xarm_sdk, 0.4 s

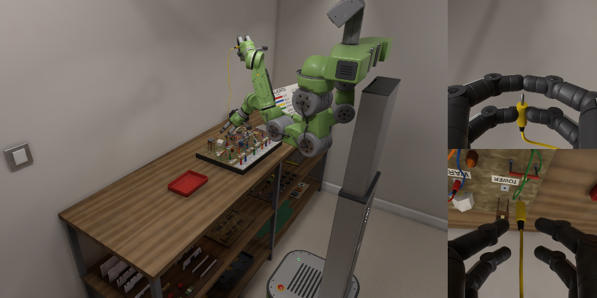R 613 0 196, 59 14 -79, -20 98 2, 27, tips 18 -21 146, 18 22 146, -18 21 146, -18 -22 147. L 552 -57 659, 70 -71 9, -6 -18 -98, 0, tips 18 6 130, 18 -5 130, -18 -11 128, -18 12 129. Base. Camera -293 1296 921, 51 -72 -47, -82 -58 0
right.set_servo_cartesian([612.6, -0.3, 195.5, 178.7, 37.4, -169.2])
right.set_gripper_position(180)
right.move_thumb(18.2, -21.2, 146.1)
right.move_index(18.4, 21.5, 146.3)
right.move_middle(-18.4, 21.4, 146.3)
right.move_ring(-18.4, -21.6, 146.6)
left.set_servo_cartesian([552.1, -56.5, 658.5, -84.9, -10.0, -136.2])
left.set_gripper_position(0)
left.move_thumb(18.2, 6.0, 129.8)
left.move_index(18.4, -5.1, 130.0)
left.move_middle(-18.4, -11.2, 128.3)
left.move_ring(-18.4, 11.8, 128.6)
base.move(0.0, 0.0, 0.0)

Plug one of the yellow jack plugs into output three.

right.set_servo_cartesian([612.7, -0.3, 195.4, 178.7, 37.4, -169.2])
right.set_gripper_position(128)
right.move_thumb(18.2, -17.2, 146.1)
right.move_index(18.4, 17.5, 146.3)
right.move_middle(-18.4, 17.4, 146.3)
right.move_ring(-18.4, -16.6, 146.6)
left.set_servo_cartesian([552.0, -56.5, 658.6, -84.9, -10.0, -136.2])
left.move_thumb(18.3, -0.9, 125.5)
left.move_index(18.4, 6.0, 122.8)
left.move_middle(-18.4, -3.8, 124.9)
left.move_ring(-18.4, 3.5, 123.8)
base.move(0.2, 0.0, 0.0)
